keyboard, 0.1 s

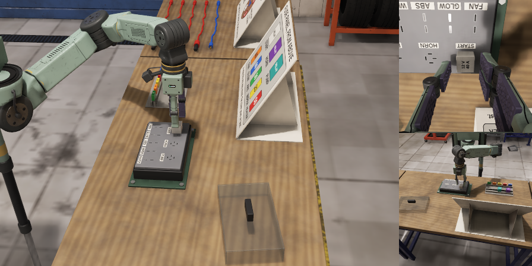R -79 781 1191, 0 100 0, 9 0 100, 42. Base. Camera 1757, -1 58 82, 100 2 0

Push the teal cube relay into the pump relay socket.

-
